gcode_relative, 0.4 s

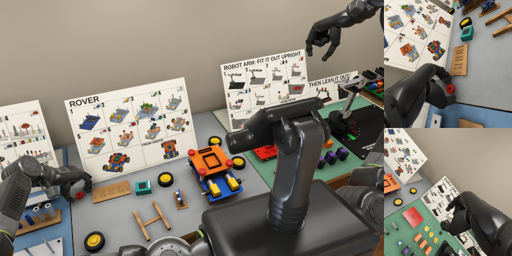R 461 -349 410, 0 0 -100, 91 42 0, 17, tips 15 24 124, 15 69 126, 6 44 74, -10 40 66, -21 40 59. L 473 443 18, 0 0 -100, -57 82 0, 39, tips 15 -20 124, 24 -74 125, 6 -74 125, -10 -40 66, -21 -39 60. Base. Camera -156 249 758, 73 -23 -64, -30 -95 0

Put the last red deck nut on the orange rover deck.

T1 G91 G1 X0.0 Y0.0 Z0.0 A0.0 B0.0 C0.0 S17.9
T2 G91 G1 X0.6 Y0.2 Z-0.6 A0.0 B0.0 C0.0 S34.0
T2 M100 (thumb) 0.0 -5.6 0.0
T2 M100 (index) -0.3 5.0 0.6
T2 M100 (middle) 0.0 4.1 0.0
